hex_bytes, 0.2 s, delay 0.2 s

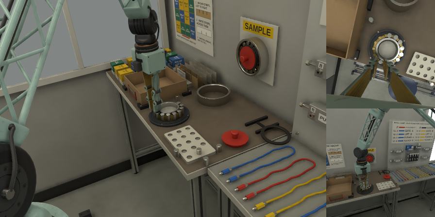R -98 579 1045, 0 100 0, 56 0 -83, 21. Camera 646, -5 50 87, 99 11 0

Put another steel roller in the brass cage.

7F88117D3800800800D96
